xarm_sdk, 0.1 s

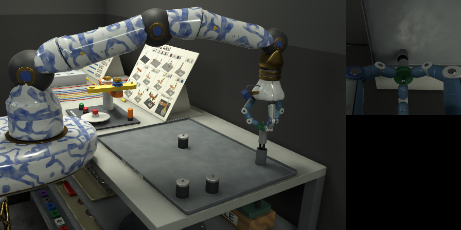R 657 -238 121, 0 0 -100, 42 91 0, 28, tips 0 -22 132, 20 11 131, -19 11 131. Base. Camera -82 -987 499, 47 82 -32, 87 -49 3
arm.set_servo_cartesian([657.1, -237.7, 120.6, 179.9, 0.1, 154.9])
arm.set_gripper_position(168)
arm.move_thumb(0.0, -21.8, 131.6)
arm.move_index(19.6, 10.8, 131.4)
arm.move_middle(-19.2, 10.7, 131.3)
base.move(0.0, 0.0, 0.0)

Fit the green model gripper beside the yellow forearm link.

arm.set_servo_cartesian([638.8, -207.4, 152.3, 179.9, 0.0, 154.9])
arm.set_gripper_position(80)
arm.move_thumb(0.0, -14.0, 127.3)
arm.move_index(8.7, 4.9, 125.1)
arm.move_middle(-8.4, 4.7, 125.0)
base.move(0.2, 0.2, 0.0)
